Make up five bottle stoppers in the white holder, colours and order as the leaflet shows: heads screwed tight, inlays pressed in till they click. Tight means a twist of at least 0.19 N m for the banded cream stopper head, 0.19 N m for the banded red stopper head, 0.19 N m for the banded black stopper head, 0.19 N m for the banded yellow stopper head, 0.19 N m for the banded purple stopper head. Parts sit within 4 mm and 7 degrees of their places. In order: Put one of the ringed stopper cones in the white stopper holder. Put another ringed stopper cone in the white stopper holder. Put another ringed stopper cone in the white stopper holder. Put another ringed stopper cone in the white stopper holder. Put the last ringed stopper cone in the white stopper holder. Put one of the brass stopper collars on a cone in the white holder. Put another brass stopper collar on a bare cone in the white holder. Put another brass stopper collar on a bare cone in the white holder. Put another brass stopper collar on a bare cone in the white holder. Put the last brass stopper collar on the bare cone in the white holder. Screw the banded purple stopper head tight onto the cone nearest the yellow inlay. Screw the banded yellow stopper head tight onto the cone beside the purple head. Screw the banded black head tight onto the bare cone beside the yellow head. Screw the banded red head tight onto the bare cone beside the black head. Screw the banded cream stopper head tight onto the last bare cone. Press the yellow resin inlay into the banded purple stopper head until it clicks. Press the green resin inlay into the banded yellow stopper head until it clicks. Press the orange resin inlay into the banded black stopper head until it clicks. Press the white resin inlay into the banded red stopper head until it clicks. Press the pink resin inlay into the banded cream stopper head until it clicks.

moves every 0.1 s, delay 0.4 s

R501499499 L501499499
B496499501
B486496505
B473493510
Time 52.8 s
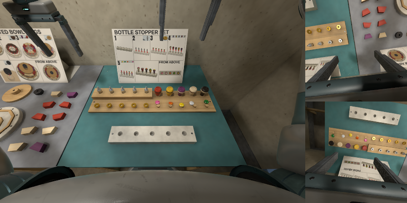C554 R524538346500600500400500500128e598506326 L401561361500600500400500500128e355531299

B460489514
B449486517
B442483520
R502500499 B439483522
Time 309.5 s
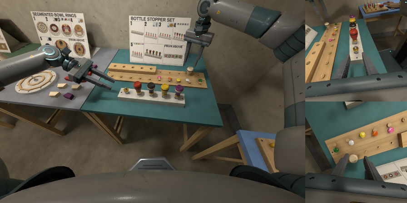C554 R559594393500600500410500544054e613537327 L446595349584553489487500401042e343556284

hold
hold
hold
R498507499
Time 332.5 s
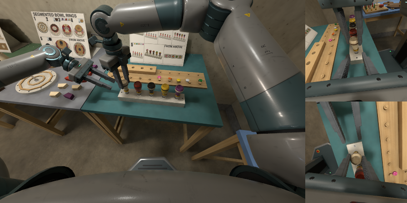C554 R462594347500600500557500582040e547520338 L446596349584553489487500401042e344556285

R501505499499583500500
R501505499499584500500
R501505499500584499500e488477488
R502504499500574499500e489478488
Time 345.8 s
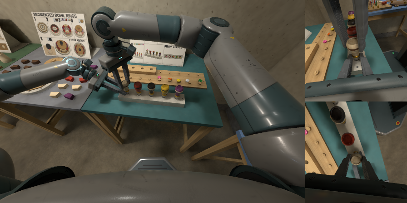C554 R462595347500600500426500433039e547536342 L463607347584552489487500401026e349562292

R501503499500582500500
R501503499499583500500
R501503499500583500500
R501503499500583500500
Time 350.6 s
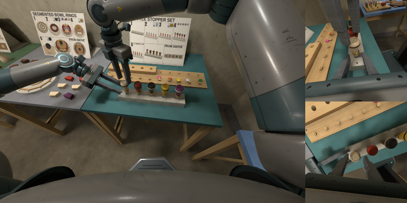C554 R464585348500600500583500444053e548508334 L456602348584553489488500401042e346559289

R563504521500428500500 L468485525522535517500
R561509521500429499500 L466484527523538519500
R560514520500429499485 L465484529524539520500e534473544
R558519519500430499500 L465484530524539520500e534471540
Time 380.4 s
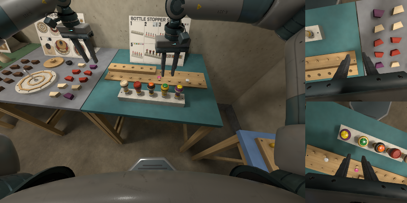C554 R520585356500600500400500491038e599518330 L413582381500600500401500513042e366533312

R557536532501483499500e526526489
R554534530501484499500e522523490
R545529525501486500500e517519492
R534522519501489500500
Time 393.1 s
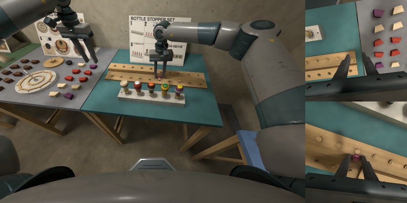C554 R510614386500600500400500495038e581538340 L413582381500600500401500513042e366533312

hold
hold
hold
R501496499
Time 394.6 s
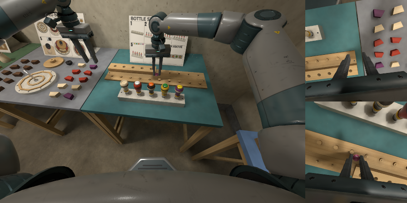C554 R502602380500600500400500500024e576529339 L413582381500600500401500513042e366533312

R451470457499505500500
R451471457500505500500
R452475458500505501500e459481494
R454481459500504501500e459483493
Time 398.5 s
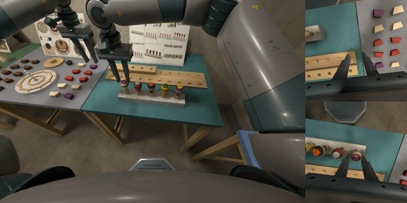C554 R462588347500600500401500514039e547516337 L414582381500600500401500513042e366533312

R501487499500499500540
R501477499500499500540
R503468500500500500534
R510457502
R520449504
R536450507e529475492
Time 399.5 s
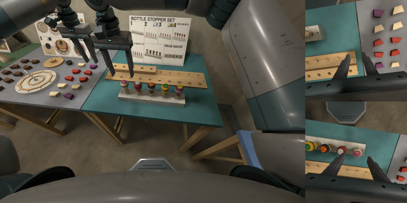C554 R465574348500600500401500513080e551508334 L414582381500600500401500513042e366533312

R536483507
R522490503
hold
hold
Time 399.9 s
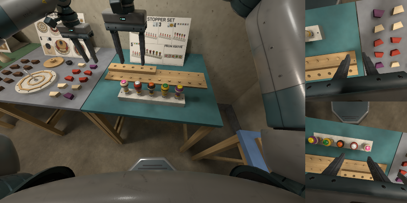C554 R481562352499600500401499514080e565504332 L414582381500600500401500513042e366533312

hold
hold
hold
R501499499
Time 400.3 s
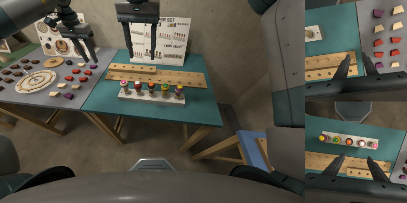C554 R488559353500600500401500513080e570503332 L413582381500600500401500513042e366533312

hold
hold
hold
hold
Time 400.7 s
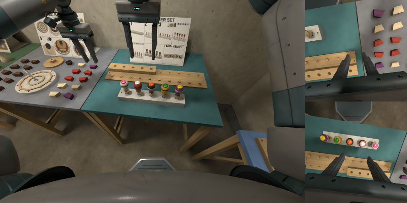C554 R488559353500600500401500513080e570503332 L413582381500600500401500513042e366533312

hold
hold
hold
hold
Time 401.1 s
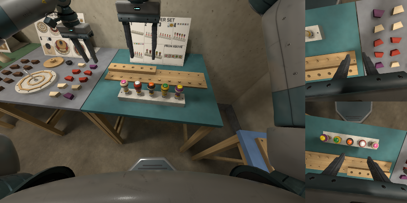C554 R488559353500600500401500513080e570503332 L413582381500600500401500513042e366533312

done
